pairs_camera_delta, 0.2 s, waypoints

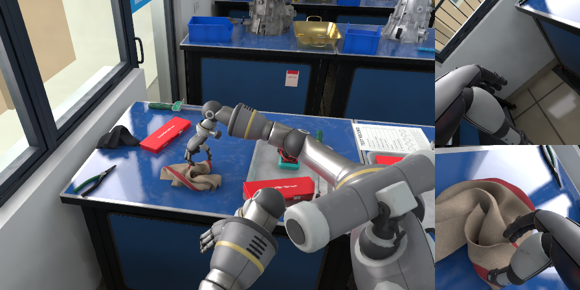R -60 57 1307, 26 76 59, -95 31 2, 51, tips 13 8 105, 20 71 105, 5 72 105, -8 34 55, -18 33 50. L 18 256 892, 1 82 57, 98 10 -15, 81, tips 13 10 103, 18 -89 104, 3 -90 105, -11 -90 102, -24 -88 86. Camera 845, 0 -82 -57

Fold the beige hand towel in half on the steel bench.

R: position x=+7 y=+3 z=+6 grip=+2 thumb thumb_x=+0 thumb_y=-1 thumb_z=+0 index index_x=+0 index_y=+1 index_z=+0 middle middle_x=+0 middle_y=+1 middle_z=+0 ring ring_x=+0 ring_y=+0 ring_z=+0 little little_x=+0 little_y=+0 little_z=+0 | L: position x=+0 y=+0 z=+0
